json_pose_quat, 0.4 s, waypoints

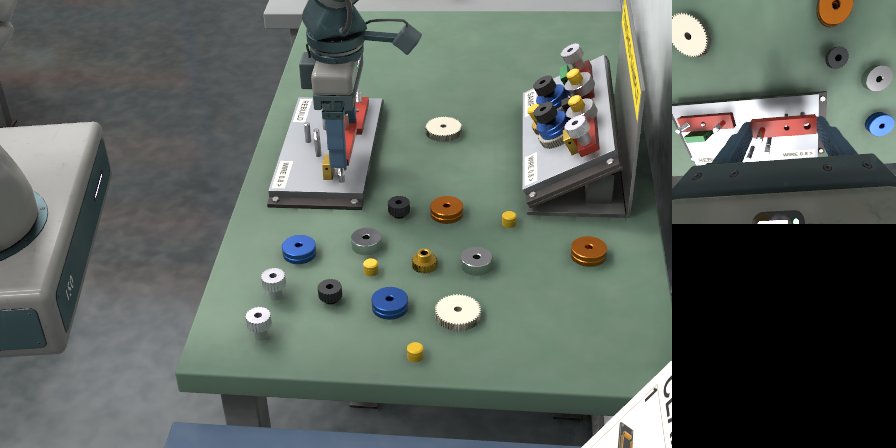R 481 168 62, -1 1 -100, -15 -99 -1, 82. Base. Camera 502 -984 790, -3 80 -60, 100 -2 -7
{"arm": {"position": [0.481, 0.168, 0.062], "rotation": [0.003, -0.997, 0.077, 0.004], "gripper": 0.082}, "base": [0.000, 0.000, 0.000]}

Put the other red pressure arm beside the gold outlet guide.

{"arm": {"position": [0.481, 0.168, 0.052], "rotation": [0.004, -0.997, 0.077, 0.005], "gripper": 0.074}}
